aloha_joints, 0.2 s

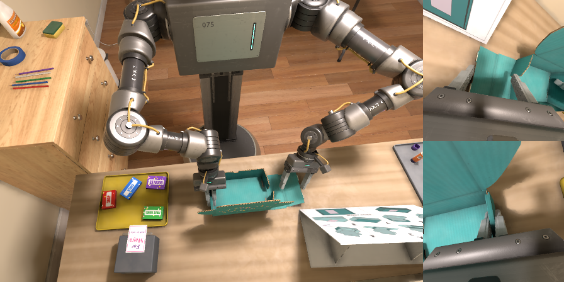R joints 85 11 -118 105 -65 -45 3, 540 -101 879, 54 0 -84, 1 -100 1, 9. L joints 83 44 -120 119 -26 -42 -32, 511 203 894, 52 -28 -81, 1 -94 33, 82. Torso joints 805. Base. Camera 793 -97 1775, -49 2 -87, 9 100 -3
[1.446, 0.773, -2.095, 2.084, -0.453, -0.725, -0.557, 0.75, 1.477, 0.188, -2.064, 1.828, -1.129, -0.788, 0.050, 0.08, 0.805, 0.000, 0.000, 0.000]

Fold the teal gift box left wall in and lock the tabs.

[1.434, 0.797, -2.078, 2.098, -0.383, -0.683, -0.588, 0.72, 1.474, 0.179, -2.062, 1.819, -1.128, -0.786, 0.054, 0.06, 0.805, 0.000, 0.000, 0.000]
